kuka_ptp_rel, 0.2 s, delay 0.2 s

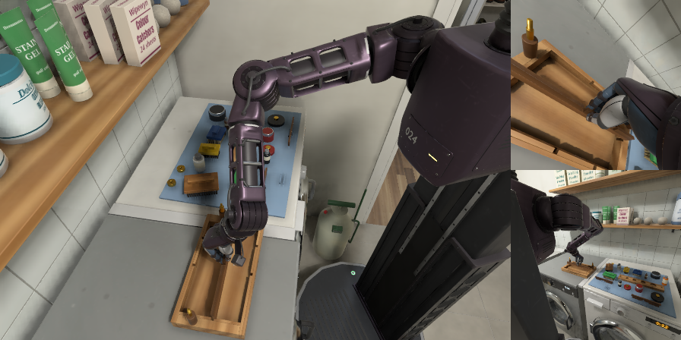R joints 78 17 -120 88 52 -69 119, 498 -55 917, -17 6 -98, 84 -51 -18, 1, tips 12 31 104, 21 43 106, 5 46 105, -8 36 47, -18 35 43. Torso joints 823. Base. Camera 520 323 1603, -18 -67 -72, -96 27 -1

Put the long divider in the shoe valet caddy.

PTP_REL {A1 -0.61, A2 -0.53, A3 0.04, A4 -1.01, A5 0.09, A6 -0.63, A7 0.74}
GRIP(0.0)
